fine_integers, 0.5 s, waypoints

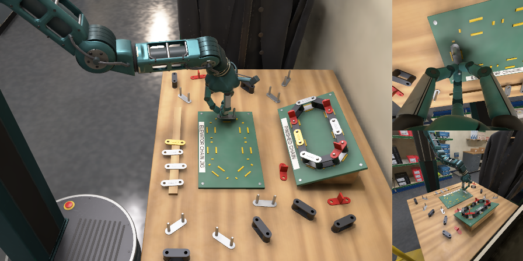R 574 174 48, 3 -2 -100, -60 -80 0, 0, tips 0 -5 152, 9 5 152, -8 5 152. Base. Camera 561 -631 752, -6 71 -70, 100 8 1
57369,17430,4764,29707,-9886,512,30,0,-546,15195,931,538,15222,-790,456,15172,0,0,0

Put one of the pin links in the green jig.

57373,17507,4585,29740,-9893,547,1086,100,955,14298,-1572,-764,13412,1510,-344,13572,0,0,0
